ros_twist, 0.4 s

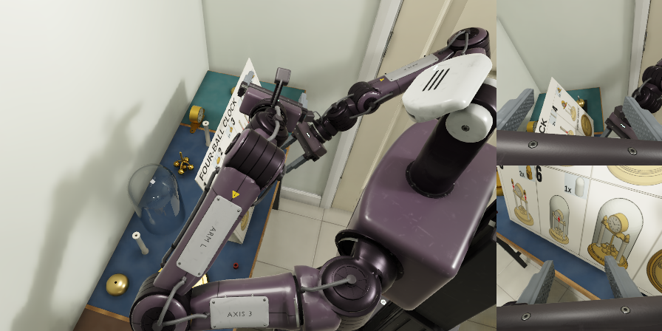R 403 -115 84, 44 69 -58, 84 -54 -1, 61. L 401 -47 423, 42 -83 -36, -90 -34 -27, 110. Base. Camera 84 476 1017, 34 -45 -82, -80 -60 0

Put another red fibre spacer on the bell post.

right_twist: {linear: {x: -0.084, y: 0.224, z: -0.014}, angular: {x: 0.03, y: -0.05, z: 0.40}}
right_gripper: {position: 0.061}
left_twist: {linear: {x: 0.001, y: 0.001, z: 0.000}, angular: {x: 0.00, y: 0.00, z: 0.00}}
left_gripper: {position: 0.110}
cmd_vel: {linear: {x: 0.000, y: 0.000}, angular: {z: 0.000}}
